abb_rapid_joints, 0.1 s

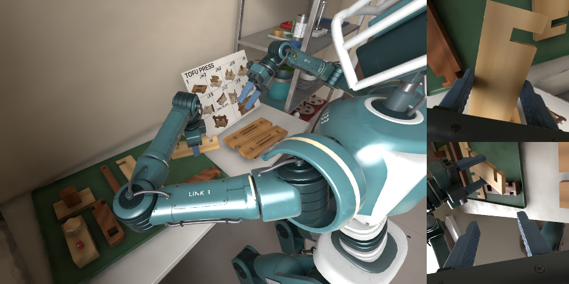R joints 81 33 -63 108 -75 71 -112, 408 20 1060, -6 71 -71, 6 -70 -71, 50. L joints 67 55 -62 113 -98 88 120, 451 201 926, 16 -22 -96, 89 -38 23, 59. Torso joints 349. Base. Camera -54 525 1448, 59 -48 -64, -61 -79 3
T_ROB_R: MoveAbsJ [80.8,33.3,-63.3,107.6,-74.6,70.8,-111.6], vmax, fine, tool0;
T_ROB_R: g_MoveTo 50.4;
T_ROB_L: MoveAbsJ [67.4,54.8,-61.7,113.4,-98.4,88.1,120.3], vmax, fine, tool0;
T_ROB_L: g_MoveTo 58.9;
Set_torso [349.2];
Set_base [0.0,0.0,0.0];

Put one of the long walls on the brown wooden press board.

T_ROB_R: MoveAbsJ [80.8,33.3,-63.3,107.6,-74.6,70.8,-111.7], vmax, fine, tool0;
T_ROB_L: MoveAbsJ [66.5,55.7,-60.2,115.1,-96.7,85.0,113.8], vmax, fine, tool0;
T_ROB_L: g_MoveTo 48.9;
Set_base [-0.2,0.1,0.0];
